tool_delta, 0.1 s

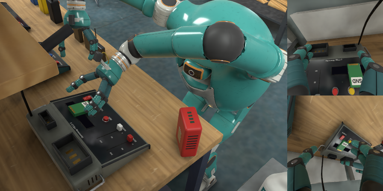R -224 574 790, -4 90 -44, 98 -6 -21, 88, tips 0 -56 146, 12 50 147, -12 50 147. L -182 578 576, -71 38 -59, -58 15 80, 119, tips 0 69 145, 12 -67 147, -12 -67 147. Camera 746, 0 70 71, 100 0 0

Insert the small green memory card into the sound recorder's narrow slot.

R491509518505502510489t500507500i500496500m500496500 L484463466494478508501t500501500i500499500m500500500
